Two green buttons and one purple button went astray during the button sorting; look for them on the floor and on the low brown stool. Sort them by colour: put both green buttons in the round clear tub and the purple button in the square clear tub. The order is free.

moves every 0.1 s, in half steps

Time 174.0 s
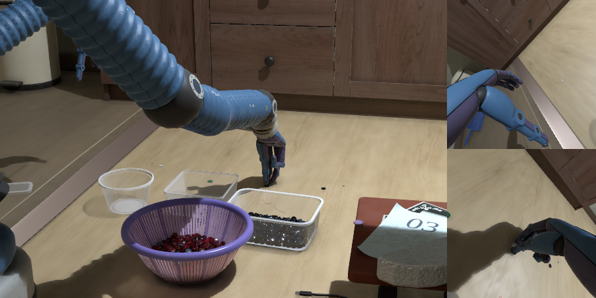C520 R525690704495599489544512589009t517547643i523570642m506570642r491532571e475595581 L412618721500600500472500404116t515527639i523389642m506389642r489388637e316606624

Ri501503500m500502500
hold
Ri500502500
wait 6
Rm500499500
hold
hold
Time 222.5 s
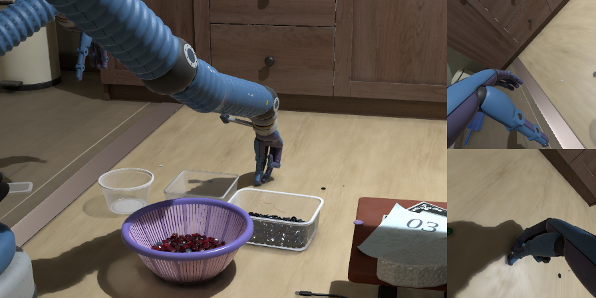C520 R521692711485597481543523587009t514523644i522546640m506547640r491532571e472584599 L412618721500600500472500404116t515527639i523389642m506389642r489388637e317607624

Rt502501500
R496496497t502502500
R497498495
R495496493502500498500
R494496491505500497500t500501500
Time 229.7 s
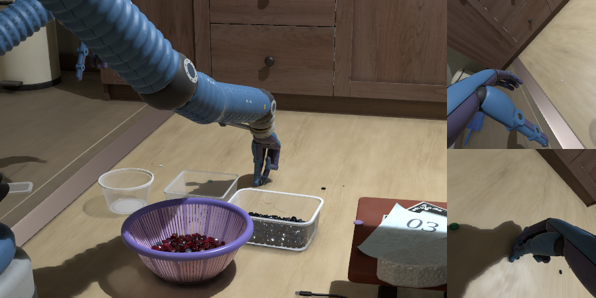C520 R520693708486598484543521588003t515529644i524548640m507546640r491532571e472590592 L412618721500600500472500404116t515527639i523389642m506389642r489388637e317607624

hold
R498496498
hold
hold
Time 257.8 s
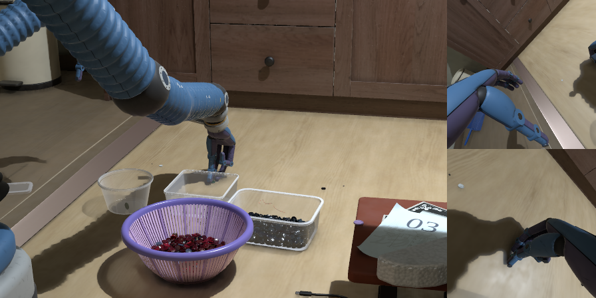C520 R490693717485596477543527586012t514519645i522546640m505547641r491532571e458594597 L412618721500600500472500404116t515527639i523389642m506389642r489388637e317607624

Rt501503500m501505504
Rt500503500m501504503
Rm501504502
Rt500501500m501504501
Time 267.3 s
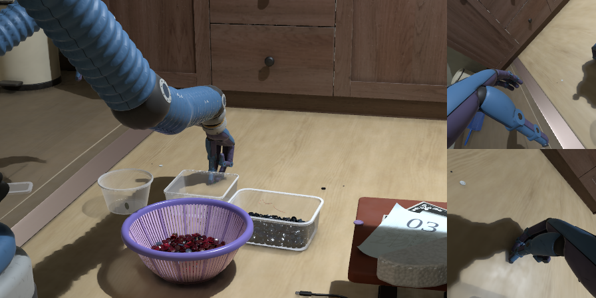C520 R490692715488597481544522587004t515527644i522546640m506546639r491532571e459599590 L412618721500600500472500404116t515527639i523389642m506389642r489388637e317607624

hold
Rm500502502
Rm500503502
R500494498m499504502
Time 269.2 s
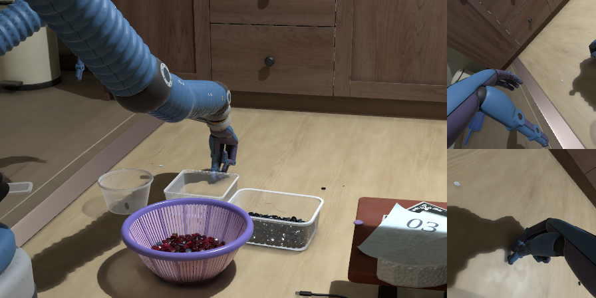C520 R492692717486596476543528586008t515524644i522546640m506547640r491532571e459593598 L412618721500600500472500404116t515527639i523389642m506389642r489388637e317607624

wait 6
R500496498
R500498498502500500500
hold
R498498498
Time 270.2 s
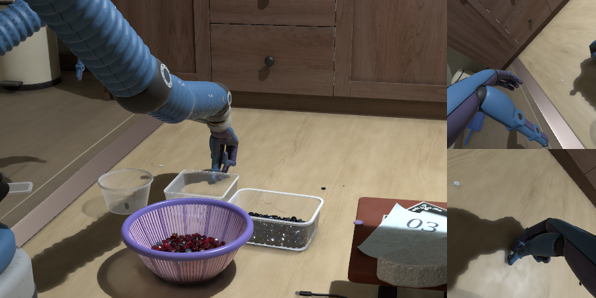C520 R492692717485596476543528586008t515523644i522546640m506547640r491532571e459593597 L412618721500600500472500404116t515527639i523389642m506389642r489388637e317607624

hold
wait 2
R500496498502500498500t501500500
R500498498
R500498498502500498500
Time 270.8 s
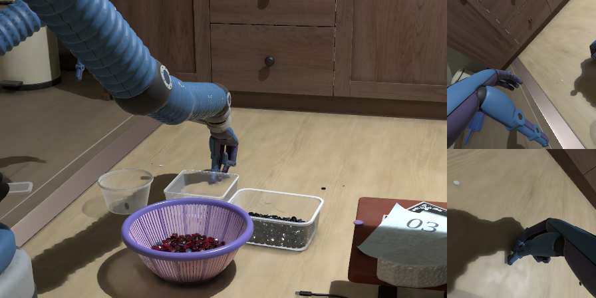C520 R492693717486596477543526586009t515523644i522546640m506546640r491532571e459594597 L412618721500600500472500404116t515527639i523389642m506389642r489388637e317607624

R498496500
hold
Rt499501500
hold
R500496500498500500500t499501500
R500496500496500501500
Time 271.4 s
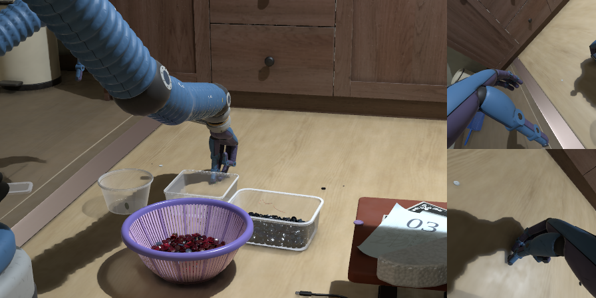C520 R492693717486596477543527586009t515523644i522546640m506546640r491532571e459594597 L412618721500600500472500404116t515527639i523389642m506389642r489388637e317607624

Rt499502500
Rt500502500
hold
R500496500500500500500t501501500
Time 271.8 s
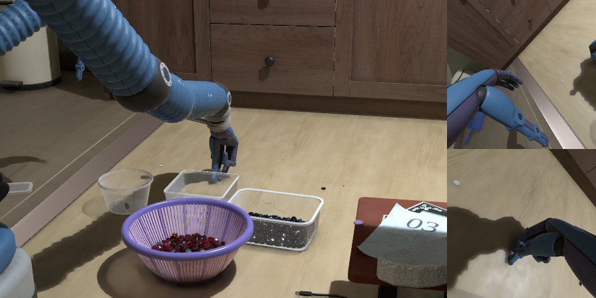C520 R492693717486596476543528586008t514524644i522546640m506546640r491532571e459593598 L412618721500600500472500404116t515527639i523389642m506389642r489388637e317607624

Rt502501500
Rt502500500
Rm499501501
Rt501501500
Rt500502500
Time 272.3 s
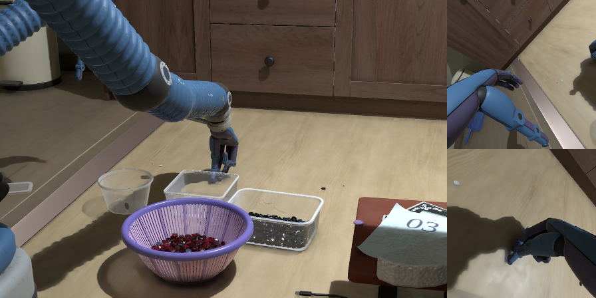C520 R492693717485596476543528586008t516524644i522546640m505546640r491532571e459592599 L412618721500600500472500404116t515527639i523389642m506389642r489388637e317607624

Rt499503500m501501500
Rt498503500
Rt498503500m502501500
Rt498503500
hold
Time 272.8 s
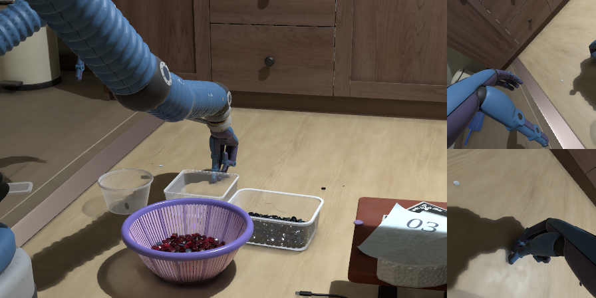C520 R492693717485596476543528586006t514525644i522546640m507547640r491532571e459592599 L412618721500600500472500404116t515527639i523389642m506389642r489388637e317607624

Rt500502500m499500501
Rt502501500m498500501
Rt503500500m498500501
Rt504499500m498500501
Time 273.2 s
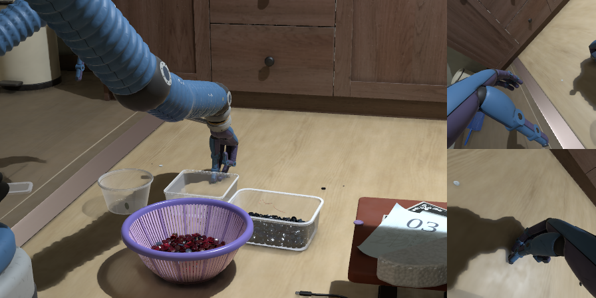C520 R492693717485596476543528586006t515526644i522546640m505546640r491532571e459592599 L412618721500600500472500404116t515527639i523389642m506389642r489388637e317607624

Rt504498500m499500500
Rm500501500
Rt499498500m502502499
Rt496498500
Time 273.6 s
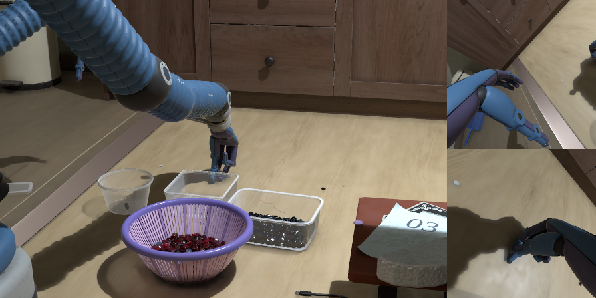C520 R492693717485596476543528586007t518524644i522546640m505546640r491532571e459592599 L412618721500600500472500404116t515527639i523389642m506389642r489388637e317607624

Rt493499500m502501499
R498496498t492501500m500499500
R498496498502500498500t495503500i500500501
R499496496t500505499m499499501
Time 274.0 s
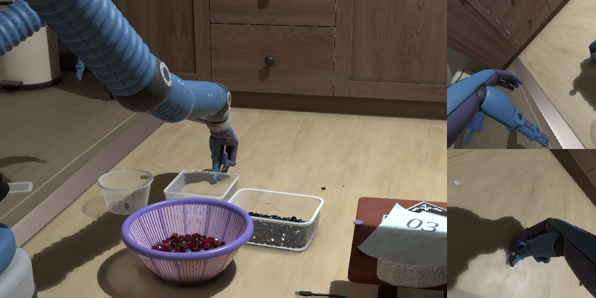C520 R492693717486596476543528586008t509523644i522546640m506546639r491532571e459593598 L412618721500600500472500404116t515527639i523389642m506389642r489388637e317607624

R497496493504500499500t506507500
R496496491504500499500t512508500
R494498491505500497500t514504500
R493498493t511500500i501500499
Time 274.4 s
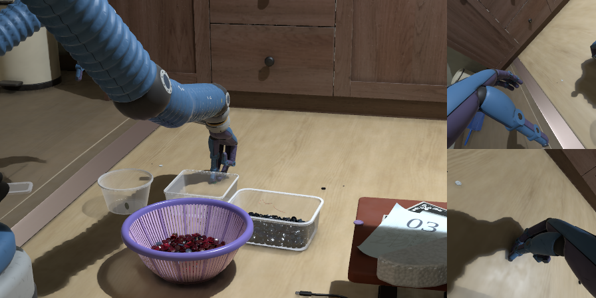C520 R491692716487597479543525587001t521530644i522546641m506546640r491532571e459596594 L412618721500600500472500404116t515527639i523389642m506389642r489388637e317607624

R494500491502500498500t503494500i500500499
R495498493504500499500t492490500
R497496495t486492500
R497496495t492498500i500501501m501501500
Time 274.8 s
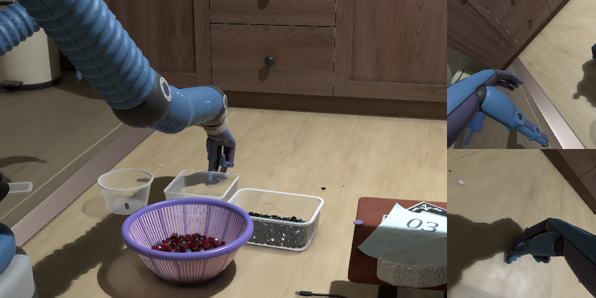C520 R490693715488597481543523587007t519524645i522546640m506546640r491532571e459598591 L412618721500600500472500404116t515527639i523389642m506389642r489388637e317607624

Rt498502500
Ri500501502
hold
Rm499499500
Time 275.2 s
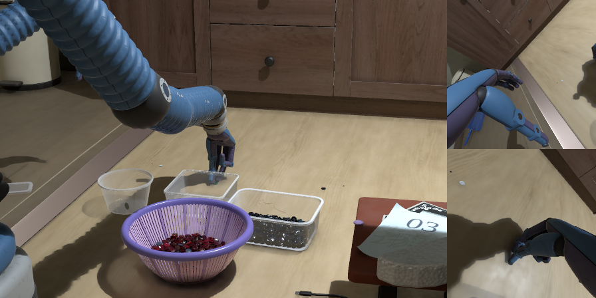C520 R490692715488597481543522587007t514524644i522546641m506547640r491532571e459598590 L412618721500600500472500404116t515527639i523389642m506389642r489388637e317607624

Ri501502501
R500496498i502503500
R498492498i502503499
R500488500498500500500i502503499
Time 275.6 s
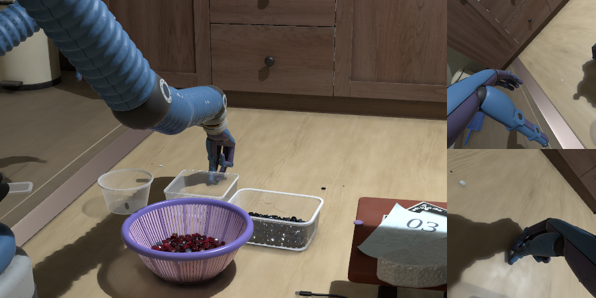C520 R490692715488597481543523587008t514524644i524548640m506546640r491532571e459599590 L412618721500600500472499404116t515527639i523389642m506389642r489388637e317607624

R506486501498500502500i500501499
R511488504495500503500i499499500
R512496500495500503500i498498501
R508496502
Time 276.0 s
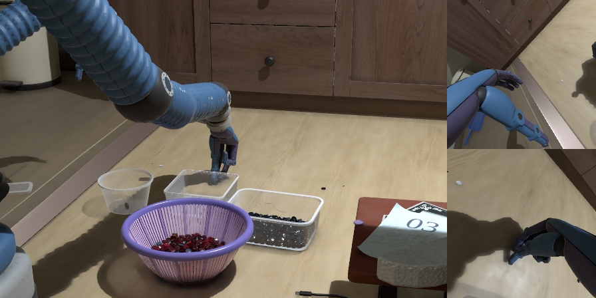C520 R492691715486596478543526587008t514524644i523547641m506546640r491532571e460596593 L412618721500600500472500404116t515527639i523389642m506389642r489388637e317607624

R504496499498500502500
R502496500
hold
hold
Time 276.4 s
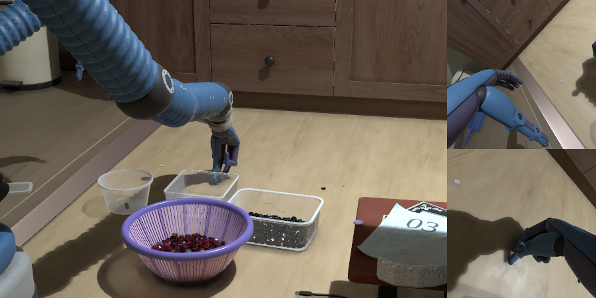C520 R493692715485596477543527586007t514524644i522547641m506546640r491532571e460595594 L412618721500600500472500404116t515527639i523389642m506389642r489388637e317607624

hold
hold
Rt500504500
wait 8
Rt500497500
hold
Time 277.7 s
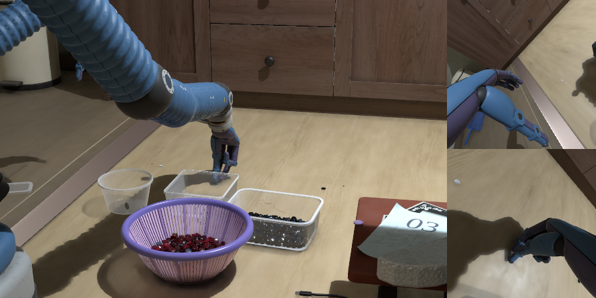C520 R493692715485596477543527586004t514527644i522547641m506546640r491532571e460595594 L412618721500600500472500404116t515527639i523389642m506389642r489388637e317607624

hold
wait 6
R501494496
R501496494
hold
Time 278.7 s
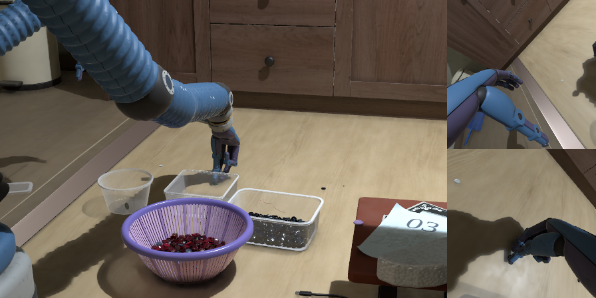C520 R493692715485596477543527586006t514525644i522547641m506546640r491532571e460596593 L412618721500600500472500404116t515527639i523389642m506389642r489388637e317607624

R498498498
hold
R500500500
R500498500
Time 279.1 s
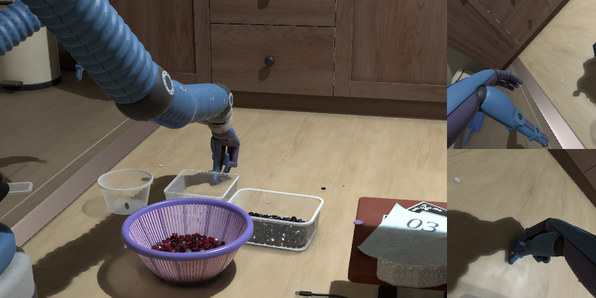C520 R493692715485596477543527586007t514525644i522547641m506546640r491532571e460595594 L412618721500600500472500404116t515527639i523389642m506389642r489388637e317607624

Rt501500500
hold
Rt502501500
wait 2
R498496498502500498500t499501500
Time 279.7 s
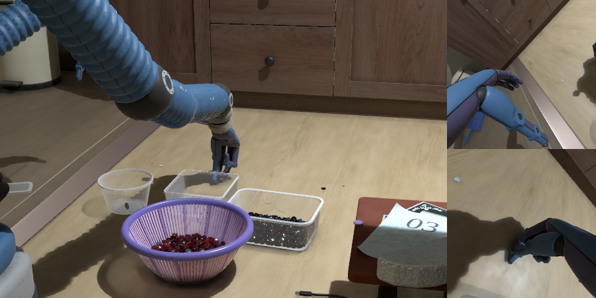C520 R493692715485596477543527586006t516525644i522547641m506546640r491532571e460595594 L412618721500600500472500404116t515527639i523389642m506389642r489388637e317607624

hold
R499498496t497500500
R499496496
R499496496502500498500t498499500
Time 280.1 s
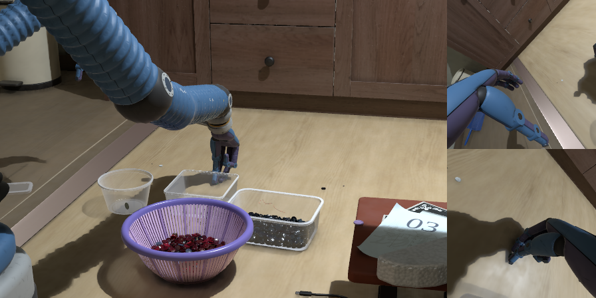C520 R492693714486596478543526587006t514525644i522546641m506546640r491532571e460596592 L412618721500600500472500404116t515527639i523389642m506389642r489388637e317607624

R499496496t500499500i501499500
Rt502500500i501499499
Rt503500500i501500499
Rt501500500i500501500
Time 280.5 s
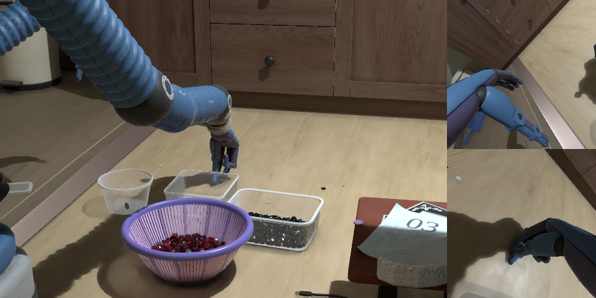C520 R492693714486597479543525587006t515524644i523545640m506546640r491532571e460597591 L412618721500600500472500404116t515527639i523389642m506389642r489388637e317607624

Rm501501500
Rm500501500
hold
hold
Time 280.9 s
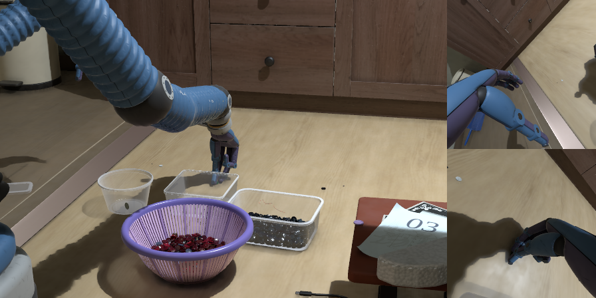C520 R492693714486597479543525587007t515524644i523546640m506547640r491532571e460597591 L412618721500600500472500404116t515527639i523389642m506389642r489388637e317607624

hold
Rt500501500
hold
R498496498504500499500t500502500
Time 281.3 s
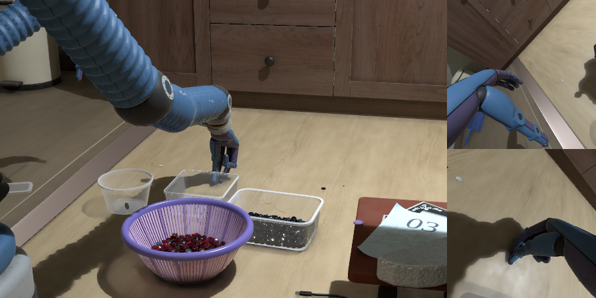C520 R492693714486597479543525587007t515524644i523546640m506547640r491532571e460597591 L412618721500600500472500404116t515527639i523389642m506389642r489388637e317607624

R499496496509500496500
R499496494511500494500
R497494495514500493500i499500501m500499500
R497494495516500493500m501498500
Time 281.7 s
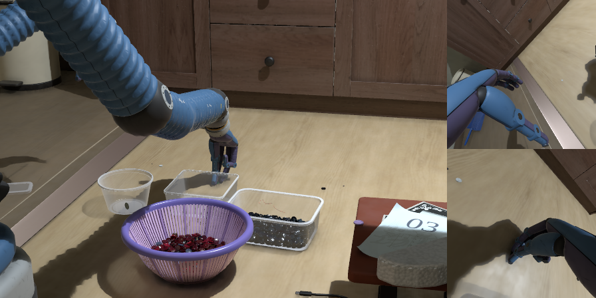C520 R492693713490599486544517588007t515525644i523547640m506547640r491532571e460601585 L412618721500600500472500404116t515527639i523389642m506389642r489388637e317607624

R497492495516500493500i498499500m501497499
R497494493516500493500t499500500
R495494495516500493500i500498499m500497498
R495496493514500491500i502499499m499498498
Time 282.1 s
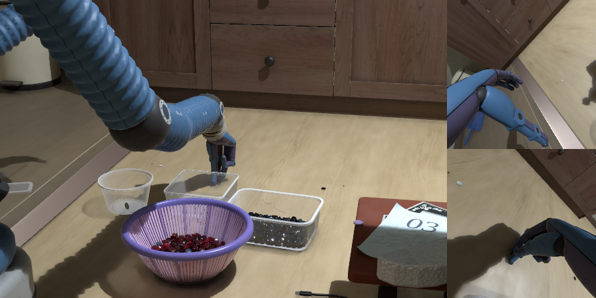C520 R492692713495600497544504590006t514525644i521546640m507545640r491532571e459606577 L412618721500600500472500404116t515527639i523389642m506389642r489388637e317607624

R497496493514500491500
R497496493516500493500t501501500i501502500m499503501
R497494493516500493500t502501500i500501501m499505503
R497496495511500494500m500504503
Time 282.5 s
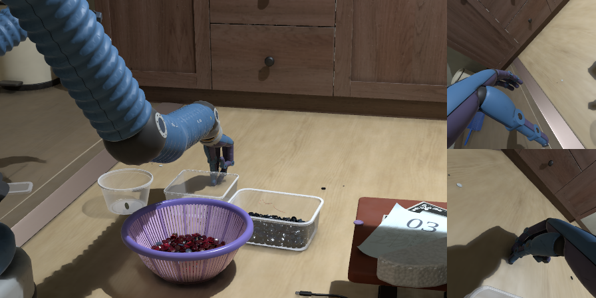C520 R492692712501600508544492589007t515525644i523547640m505547640r491532571e458610570 L412618721500600500472500404116t515527639i523389642m506389642r489388637e317607624

Rt502500500m501500500
R500496500t501499500m501498499
hold
Rt499498500m500498499
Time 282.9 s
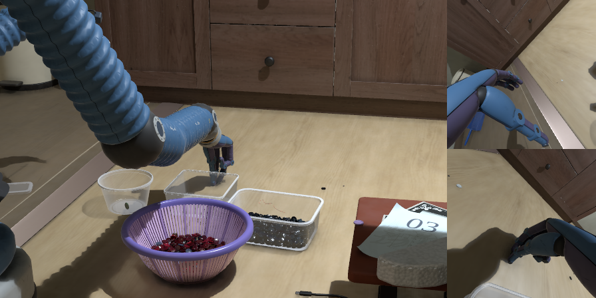C520 R492692712502599510544490589007t516525644i523546641m506547640r491532571e457610569 L412618721500600500472500404116t515527639i523389642m506389642r489388637e317607624

Rt498498500m499497499
Rt497498500m499497498
R500498500t497499500
Rt497500500m500500499
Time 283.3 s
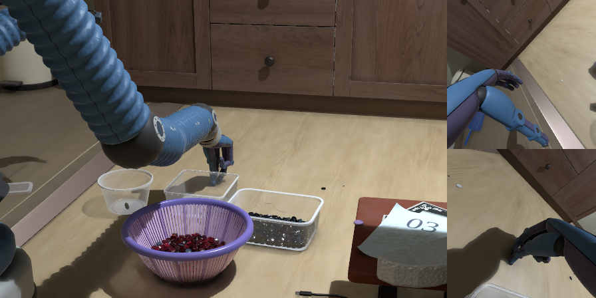C520 R492692712502599510544490589007t514524644i523546641m505544639r491532571e457610569 L412618721500600500472500404116t515527639i523389642m506389642r489388637e317607624

Rt499502500m500501501
Rt500503500m501502501
Rt502504500
R500496500t503505500m500501501
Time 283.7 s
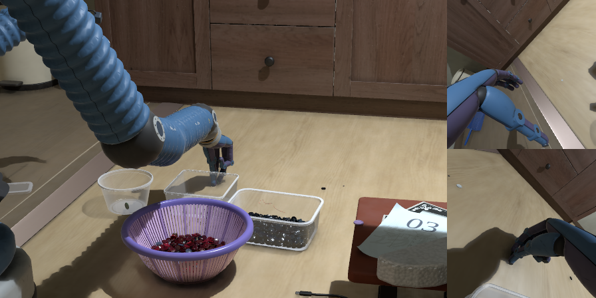C520 R492692712502599510544490589007t514525644i523546641m506546639r491532571e457610569 L412618721500600500472500404116t515527639i523389642m506389642r489388637e317607624

Rt503505500i499500499
hold
Rt501501500i499499498
Rt500504500i499494496m500495496
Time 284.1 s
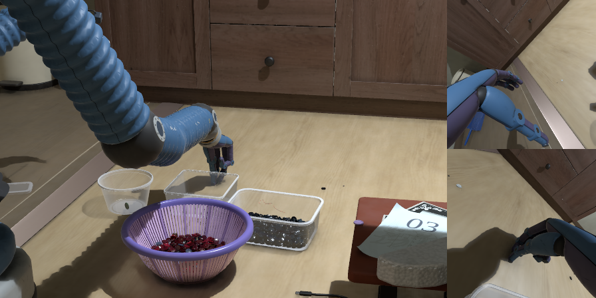C520 R492692712502599510544490589005t516527644i522547640m505547640r491532571e457610569 L412618721500600500472500404116t515527639i523389642m506389642r489388637e317607624

Rt498504500i499492495m500493494
Rt497505500i499492495m500493494
Rt496504499i499497499m500496496
Rt499502500i500501501m500498498
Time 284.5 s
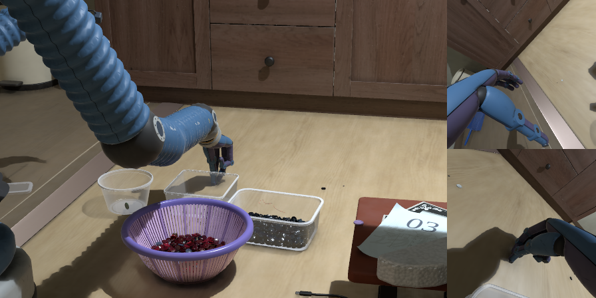C520 R492692712502599510544490589000t515527644i522542636m506542635r491532571e457610569 L412618721500600500472500404116t515527639i523389642m506389642r489388637e317607624

Rm500500501
Ri500501501m500502503
Rm500504505
Rt499503500m499504505
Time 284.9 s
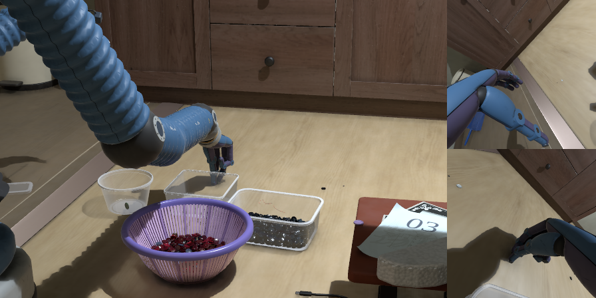C520 R492692712502599510544490589002t515528644i522544638m506545639r491532571e457610569 L412618721500600500472500404116t515527639i523389642m506389642r489388637e317607624

Rt499503500
Rm500499498
Rt500503500m501497497
Rt501502500m500498497
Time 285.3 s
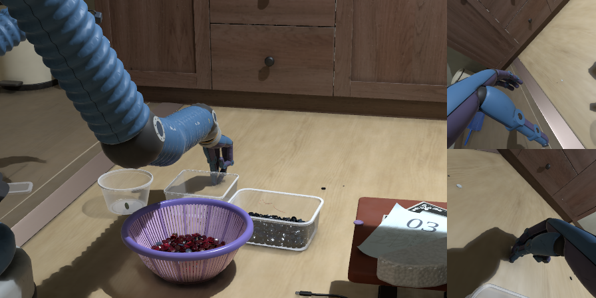C520 R492692712502599510544490589001t514529644i521544638m505546640r491532571e457610569 L412618721500600500472500404116t515527639i523389642m506389642r489388637e317607624

Rm500498498
Rt502502500m500497497
Rm500497497
Rt501501500
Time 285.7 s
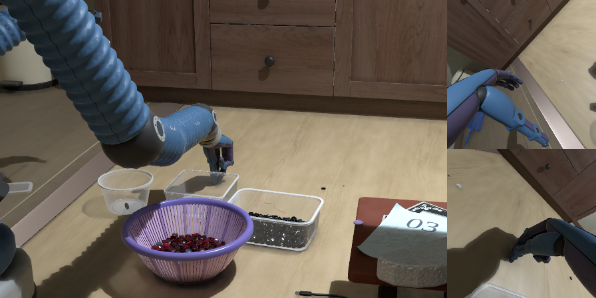C520 R492692712502599510544490589000t515528644i521544639m506544637r491532571e457610569 L412618721500600500472500404116t515527639i523389642m506389642r489388637e317607624

Rt500501500i501506504m500498499
Rt499501500m500499501
Rt498501500m500500503
Rt498500500m500502503
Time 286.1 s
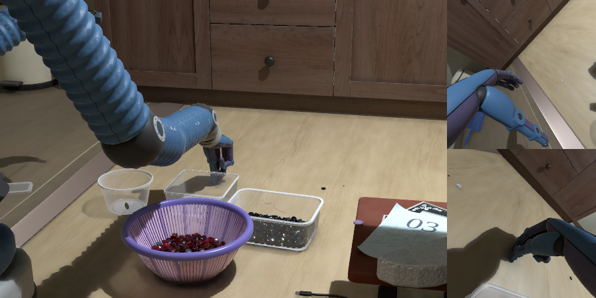C520 R492692712502599510544490589003t515528644i522550642m506543638r491532571e457610569 L412618721500600500472500404116t515527639i523389642m506389642r489388637e317607624

Rt498500500
hold
Rm500500498
Rt500501500m500499496
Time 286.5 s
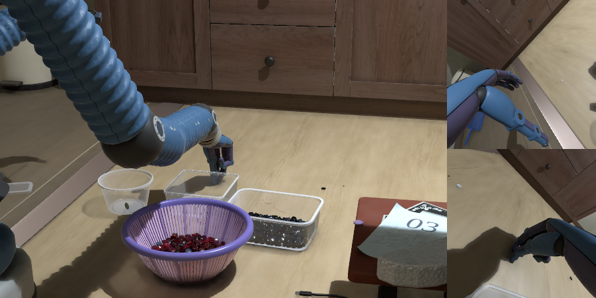C520 R492692712502599510544490589004t514528644i522550642m506545639r491532571e457610569 L412618721500600500472500404116t515527639i523389642m506389642r489388637e317607624

Rt501500500m500498496
Rt502500500m500497496
Rm500497498
Rt501501500m500498501
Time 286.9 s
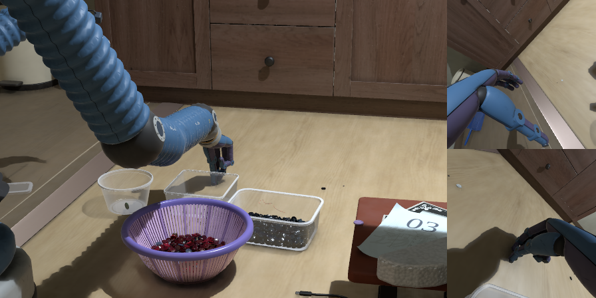C520 R492692712502599510544490589004t516528644i522550642m506543635r491532571e457610569 L412618721500600500472500404116t515527639i523389642m506389642r489388637e317607624

Rm500498503
Rt499501500m500498503
Rt499505500m500500504
Rt498508499m500502502
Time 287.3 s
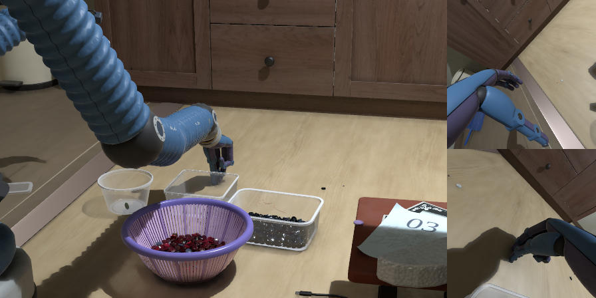C520 R492692712502599510544490589003t516528644i522550642m506542639r491532571e457610569 L412618721500600500472500404116t515527639i523389642m506389642r489388637e317607624

Rt498510499m499503500
Rt498510499m499503498
Rt498506499m500501497
Rt499502500m501497495
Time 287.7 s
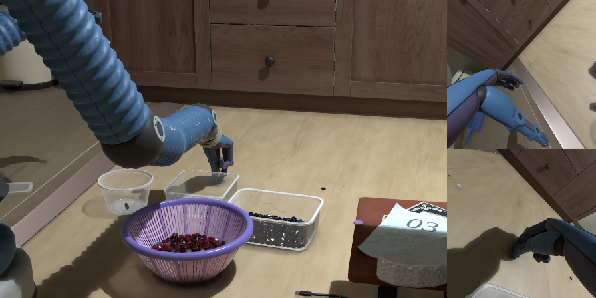C520 R492692712502599510544490589000t514536643i522550642m505549641r491532571e457610569 L412618721500600500472500404116t515527639i523389642m506389642r489388637e317607624

hold
hold
hold
hold
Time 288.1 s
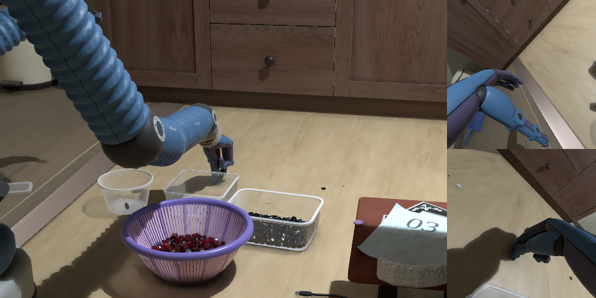C520 R492692712502599510544490589000t514534644i522550642m506549638r491532571e457610569 L412618721500600500472500404116t515527639i523389642m506389642r489388637e317607624

R500484500e508496502
R500470500
R500452500
R500440502498498502500
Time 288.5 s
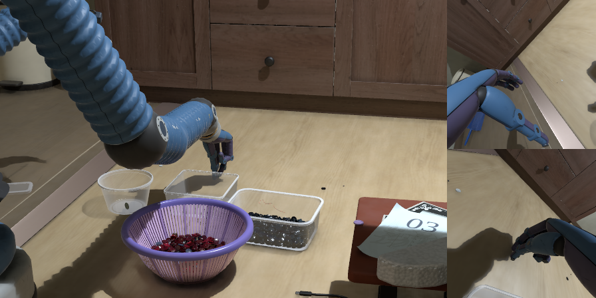C520 R492687712502599510544490589000t514534644i522550642m506549638r491532571e459610567 L412618721500600500472500404116t515527639i523389642m506389642r489388637e317607624

R496428501496496501500
R488424498494494501500
R474432487491494502500
R461442480489492502500
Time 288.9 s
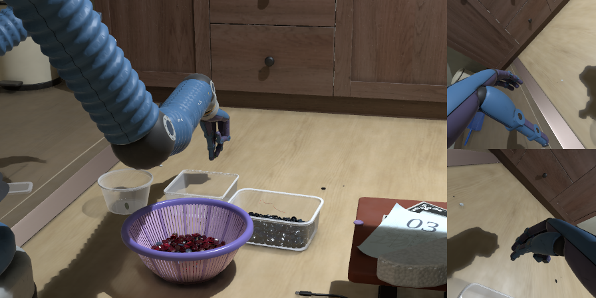C520 R490674712501600507541493591000t514534644i522550642m506549638r491532571e462610565 L412618721500600500472500404116t515527639i523389642m506389642r489388637e317607624

R454460476490492500500
R454472475492494500500
R460484476
R469486484496498501500
